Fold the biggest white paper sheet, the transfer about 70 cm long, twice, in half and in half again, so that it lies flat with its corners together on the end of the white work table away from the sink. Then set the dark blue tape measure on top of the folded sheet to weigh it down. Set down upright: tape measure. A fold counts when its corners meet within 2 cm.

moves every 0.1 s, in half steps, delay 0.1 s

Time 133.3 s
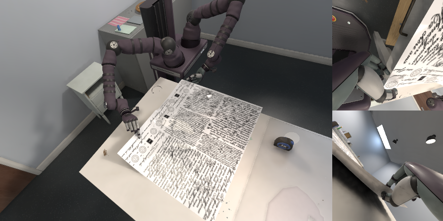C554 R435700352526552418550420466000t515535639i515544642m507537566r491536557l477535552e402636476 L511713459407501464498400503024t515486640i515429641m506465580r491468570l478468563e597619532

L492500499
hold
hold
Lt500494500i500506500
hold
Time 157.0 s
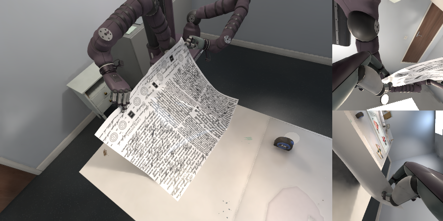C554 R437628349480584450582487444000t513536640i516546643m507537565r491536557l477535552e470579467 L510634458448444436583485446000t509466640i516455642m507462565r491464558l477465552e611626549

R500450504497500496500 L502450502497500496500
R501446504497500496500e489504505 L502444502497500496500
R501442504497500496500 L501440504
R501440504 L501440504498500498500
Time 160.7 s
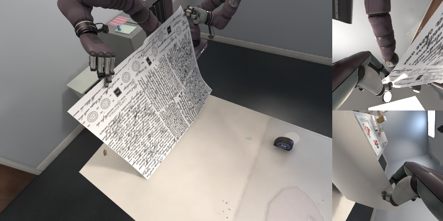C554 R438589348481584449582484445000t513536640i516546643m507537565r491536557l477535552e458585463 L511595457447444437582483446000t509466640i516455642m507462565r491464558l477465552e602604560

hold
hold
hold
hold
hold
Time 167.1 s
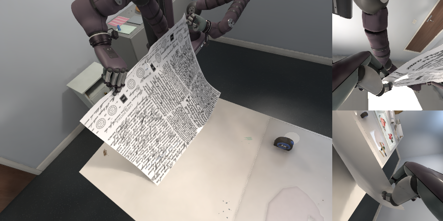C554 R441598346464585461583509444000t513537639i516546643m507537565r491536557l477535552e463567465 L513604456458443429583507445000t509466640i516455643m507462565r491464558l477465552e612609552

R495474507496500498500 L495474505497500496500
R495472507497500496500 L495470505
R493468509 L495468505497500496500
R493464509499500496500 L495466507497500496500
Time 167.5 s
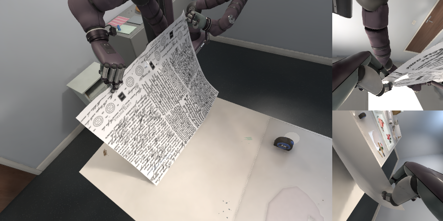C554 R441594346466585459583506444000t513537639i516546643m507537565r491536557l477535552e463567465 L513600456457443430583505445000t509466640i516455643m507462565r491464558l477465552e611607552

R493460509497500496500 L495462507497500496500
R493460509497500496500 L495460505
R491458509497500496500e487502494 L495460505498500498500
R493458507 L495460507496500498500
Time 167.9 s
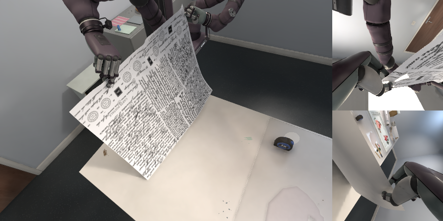C554 R440587347468585458583503444000t513537639i516546643m507537565r491536557l477535552e462568464 L512593457456443431584502445000t509466640i516455643m507462565r491464558l477465552e609602554

R493460507498500498500 L495462507
R495464507498500498500 L495464507498500498500
R495464507 L497466506498500498500
R497466508498500498500 L499468508498500498500
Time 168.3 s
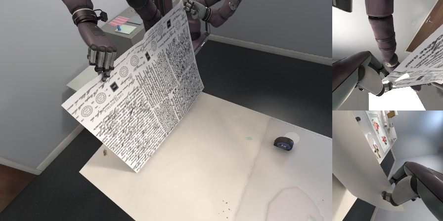C554 R439581348469585457583502444000t513536640i516546643m507537565r491536557l477535552e459568463 L511587458455443431584500445000t509466640i516455643m507462565r491464558l477465552e607598556

R497472508 L499472506
R497476506 L499476506
R497484506 L500484504
hold
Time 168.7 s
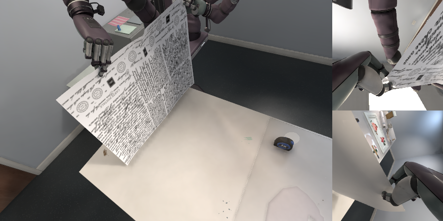C554 R439576348470585456583500444000t513536640i516546643m507537565r491536557l477535552e457570461 L511582458454443432584499445000t509466640i516455643m507462565r491464558l477465552e606595558

hold
hold
hold
hold
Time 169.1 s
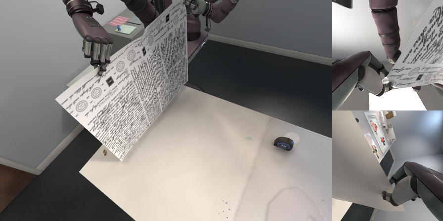C554 R439576348470585456583501444000t513536640i516546643m507537565r491536557l477535552e457571460 L511582458454443432584499445000t509466640i516455643m507462565r491464558l477465552e606594558

hold
hold
hold
hold
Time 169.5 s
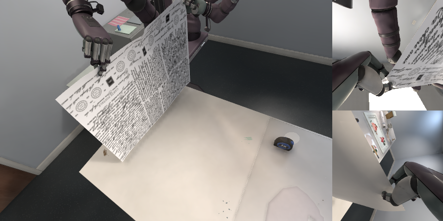C554 R439576348470585456583501444000t513536640i516546643m507537565r491536557l477535552e457571460 L511582458454443432584499445000t509466640i516455643m507462565r491464558l477465552e606594558

hold
hold
hold
hold
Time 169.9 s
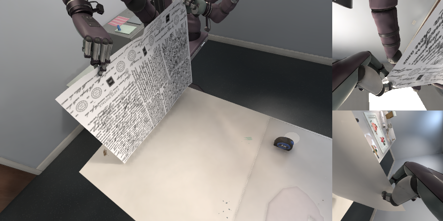C554 R439576348470585456583501444000t513536640i516546643m507537565r491536557l477535552e457571460 L511582458454443432584499445000t509466640i516455643m507462565r491464558l477465552e606594558

hold
hold
hold
hold
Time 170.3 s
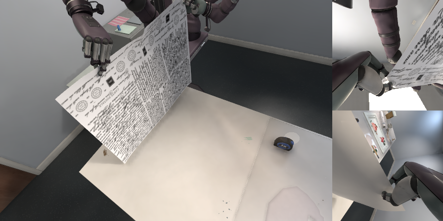C554 R439576348470585456583501444000t513536640i516546643m507537565r491536557l477535552e457571460 L511582458454443432584499445000t509466640i516455643m507462565r491464558l477465552e606594558

hold
hold
hold
hold
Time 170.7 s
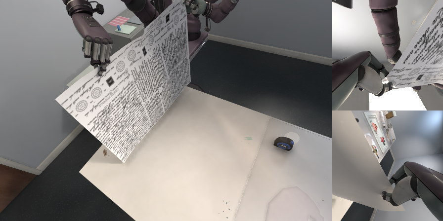C554 R439576348470585456583501444000t513536640i516546643m507537565r491536557l477535552e457571460 L511582458454443432584499445000t509466640i516455643m507462565r491464558l477465552e606594558

hold
hold
hold
hold
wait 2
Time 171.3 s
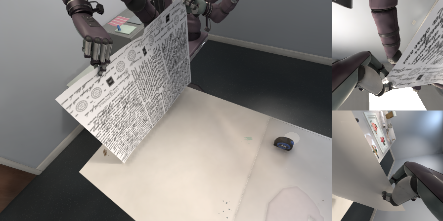C554 R439576348470585456583501444000t513536640i516546643m507537565r491536557l477535552e457571460 L511582458454443432584499445000t509466640i516455643m507462565r491464558l477465552e606594558

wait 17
R504496500498500498500 L506496501498500498500
R509494495499500496500 L513494496497500496500
R517494492497500496500 L521492491497500494500
R522494489495500493500 L524492487497500494500
R524494487495500493500 L526494485495500493500
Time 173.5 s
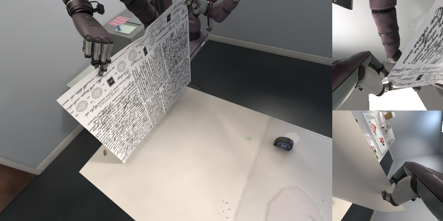C554 R440575347472585456583499444000t513536640i516546643m507537565r491536557l477535552e457571459 L513581457453443432583497445000t509466640i516455643m507462565r491464558l477465552e605594558

R526492487495500493500 L528496483495500493500
R526496485495500493500 L528498481495500493500
R526498483495500493500 L528498481497500494500
R526498485495500493500 L528498483497500496500
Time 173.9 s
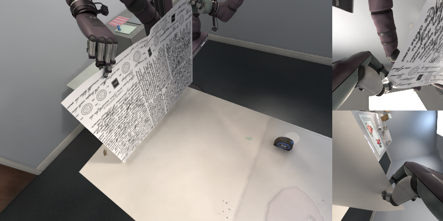C554 R445575344475585453583494444000t513536640i516546643m507537565r491536557l477535552e457571459 L518581453451443434583492445000t509466640i516455643m507462565r491464558l477465552e604593558

R526498487 L528500485497498496500
R524496489497500496500 L524500489497500496500
R519498492 L519502492
R510506497500500500500 L510508497500500500500
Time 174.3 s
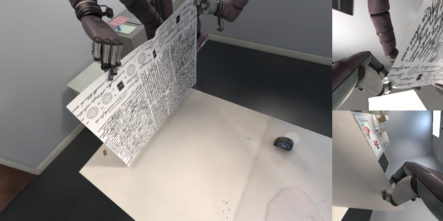C554 R450575340478585451582489444000t513536640i516546643m507537565r491536557l477535552e457572458 L523581450449444435583488445000t509466640i516455643m507462565r491464558l477465552e604593556

R504516500503500506500 L501516504503500506500
R500524504505500511500 L495524507507500511500e517526496
R497528506506500513500 L493528509508500513500
R497530506508500515500 L493530509510498513500
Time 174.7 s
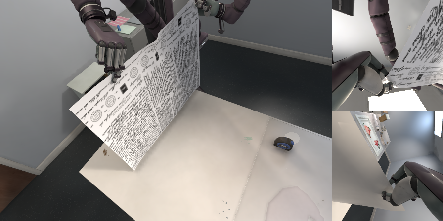C554 R451577339476585453583492444000t513536640i516546643m507537565r491536557l477535552e457572458 L524584449450443434583491445000t509466640i516455643m507462565r491464558l477465552e605595556

R498534504512500516500 L491532511510500515500
R498534504512500518500 L488532513510500517500
R498536502512500518500 L489532511512500518500
R498532504512500520500e507502489 L489530511512500518500
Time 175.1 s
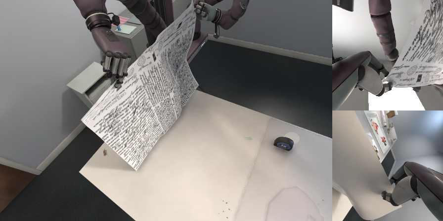C554 R450583340468585458583504444000t513536640i516546643m507537565r491536557l477535552e458572457 L522589450456443431583502445000t509466640i516455643m507462565r491464558l477465552e609601555

R498530504514500520500 L490528513514500520500
R498528504514500520500 L491528511514500520500
R498528504514502520500 L493526511514500520500
R496530503513502522500 L493526511512500520500
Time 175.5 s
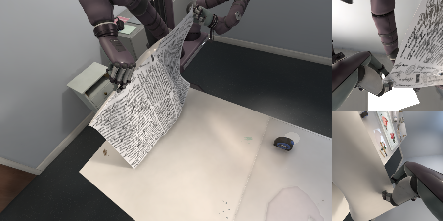C554 R450590340457583466581520445000t513537639i516546643m507537565r491536557l477535552e459573455 L521595451463445425582518446000t509466640i516454643m507462565r491464558l477465552e612609552

R498530502513500522500 L494528513512500520500
R498532502512500520500 L495530511512500520500
R500534502512500518500 L495532511512500520500
R500538502510500517500 L493534511512500518500
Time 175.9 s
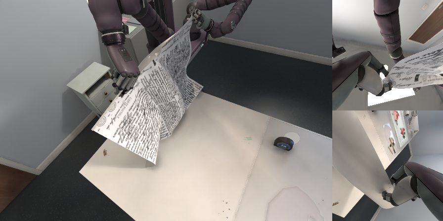C554 R449595341446580473578534447000t512537639i516546643m507537565r491536557l477535552e459575452 L520601452470447421579532448000t509466640i516454643m507462565r491464558l477465552e615617550

R500540502510500515500 L493536511510500515500
R498538502508500515500 L495534509508500513500
R498538502508500513500 L497534510508500513500
R498534502507500511500 L499530508507500511500
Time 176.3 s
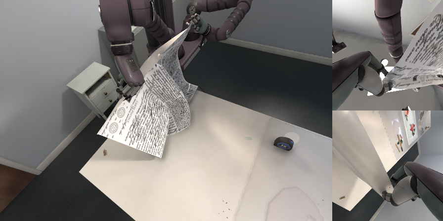C554 R449601341440577477575543449000t512537639i516546643m507537565r491536557l477535552e459575451 L519606452475449418576542450000t509466640i516454643m507462565r491464558l477465552e616623548

R498530500507500509500 L499526508505500509500e507540493
R498518500 L499518508503500506500
hold
hold
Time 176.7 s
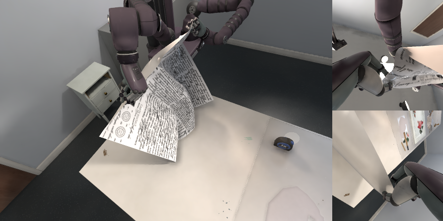C554 R449607341435574480572550452000t512537639i516546643m507537565r491536557l477535552e459576450 L519611452478451416573548452000t509466640i516454643m507462565r491464558l477465552e617629547

hold
hold
hold
hold
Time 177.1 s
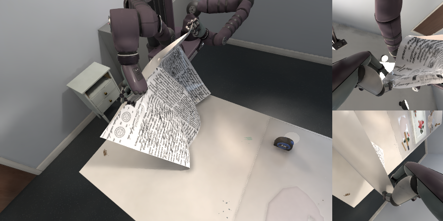C554 R449607341435574481572550452000t512537639i516546643m507537565r491536557l477535552e459576450 L518612452478451416573549452000t509466640i516454643m507462565r491464558l477465552e617630547

hold
hold
hold
hold
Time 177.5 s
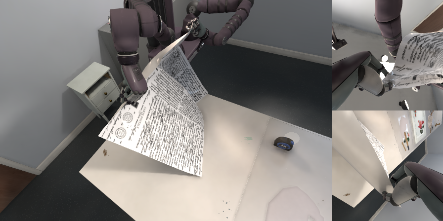C554 R449607341435574481572550452000t512537639i516546643m507537565r491536557l477535552e459576450 L519612452478451416573549452000t509466640i516454643m507462565r491464558l477465552e617630547

R496498503
hold
hold
hold
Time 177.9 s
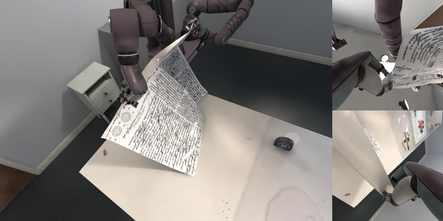C554 R449607341435574481572550452000t512537639i516546643m507537565r491536557l477535552e459575450 L519612452478451416573549452000t509466640i516454643m507462565r491464558l477465552e617630547

hold
hold
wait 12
R498498504 L501498504
R497498506 L500498502
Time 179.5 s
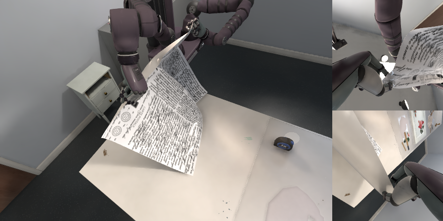C554 R449607341435574481572550452000t512537639i516546643m507537565r491536557l477535552e459575450 L519612452478451416573549452000t509466640i516454643m507462565r491464558l477465552e617630547

R499498508 L500498500
R501498508 L498498500
R501496508 L498498500
R501496508 L496500500
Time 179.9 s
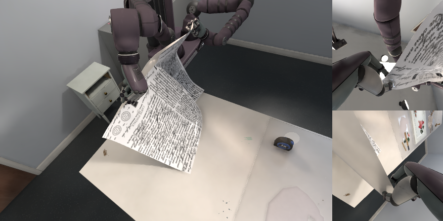C554 R449607342435574480572550452000t512537639i516546643m507537565r491536557l477535552e459575451 L518611452478451416573549452000t509466640i516454643m507462565r491464558l477465552e617630546

R501496508
R501498506
hold
hold
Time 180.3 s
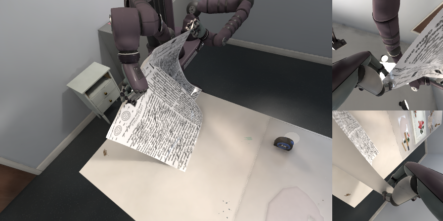C554 R450607342435574480572550452000t512537639i516546643m507537565r491536557l477535552e459574452 L518612451478451416573549452000t509466640i516454643m507462565r491464558l477465552e616630545

hold
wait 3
R499502506500500502500 L498502504
R499506508 L498506504
R499512510 L496510503
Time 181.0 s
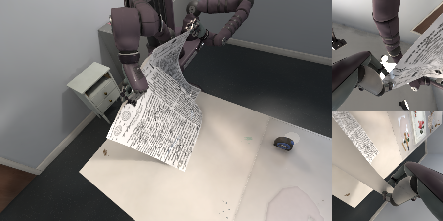C554 R450608342435573480572550452000t512537639i516546643m507537565r491536557l477535552e459574453 L518612451478451416573549452000t509466640i516454643m507462565r491464558l477465552e616631545

R499512510502500502500 L496512501502500502500
R501514508 L496514501
R501510506 L496512501
R501506506 L498508504
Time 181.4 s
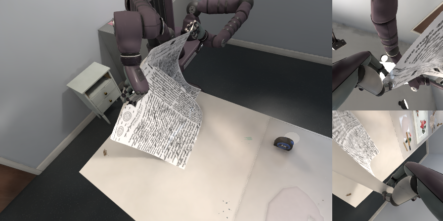C554 R450610343434573481571552452000t512537639i516546643m507537565r491536557l477535552e459573454 L517615451478451415572550453000t509466640i516454643m507462565r491464558l477465552e616633544

hold
hold
hold
hold
R498490504498500498500 L500492502498500498500
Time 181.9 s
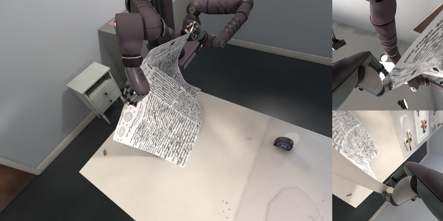C554 R450611343434573481571552452000t512537639i516546643m507537565r491536557l477535552e460573454 L517615451478451415572550453000t509466640i516454643m507462565r491464558l477465552e616633544

R496482503495500493500 L502484502495500493500
R496472503491500489500 L502476502491500489500
R496466501490500487500 L502474502492500487500
R498464502490500485500 L502472500490500485500
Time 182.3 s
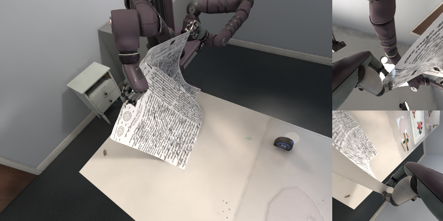C554 R450607343438575478574546450000t512537639i516546643m507537565r491536557l477535552e460572456 L517612451476449417575544451000t509466640i516454643m507462565r491464558l477465552e616629545

R498462504490500485500 L504468500490500485500
R495460505490500485500e507496509 L506464501488500482500
R495456505488500482500 L506460501488500482500
R496452503486500480500 L508458501486500482500
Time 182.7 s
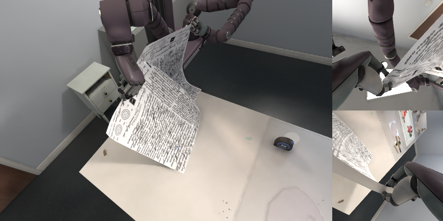C554 R450602343445579474577537448000t512536640i516546643m507537565r491536557l477535552e460571457 L518607450471447420578535449000t509466640i516454643m507462565r491464558l477465552e615623547

R494450501486500480500 L506454501486500482500
R496450501486500480500 L508454501486500480500
R498452504486500480500 L508454501488500480500
R498452504486500480500 L508454501486500480500
